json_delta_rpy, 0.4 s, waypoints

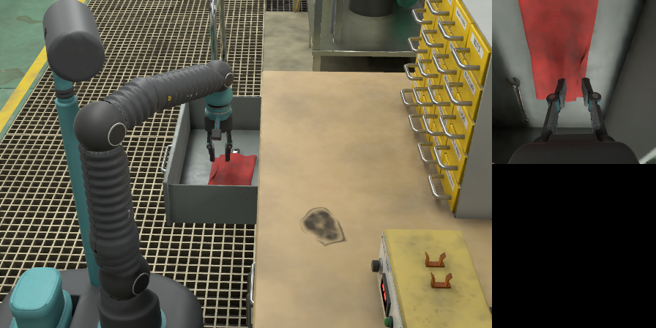R 273 313 59, 0 0 -100, -100 -5 0, 27. Camera 402 -1144 1044, -3 82 -57, 100 4 0

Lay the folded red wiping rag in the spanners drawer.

{"arm": {"position": {"x": -2.0, "y": 4.1, "z": -10.7}, "rotation": {"roll": 0.2, "pitch": 0.2, "yaw": -8.8}}}
